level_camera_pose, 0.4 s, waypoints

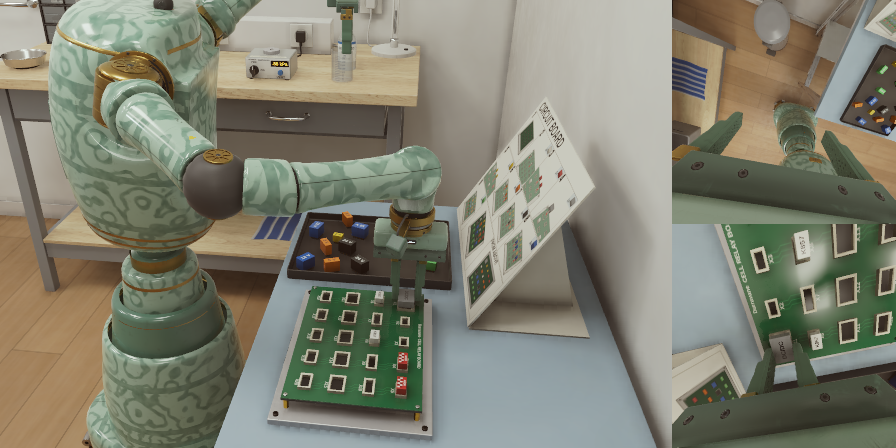R 117 601 875, 0 100 0, -99 0 13, 25. L 27 337 1476, 0 100 0, -4 0 -100, 110. Base. Camera 654, 0 48 88, 100 0 0
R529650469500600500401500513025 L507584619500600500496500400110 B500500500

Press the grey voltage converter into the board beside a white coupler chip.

R529653469500600500401500513000
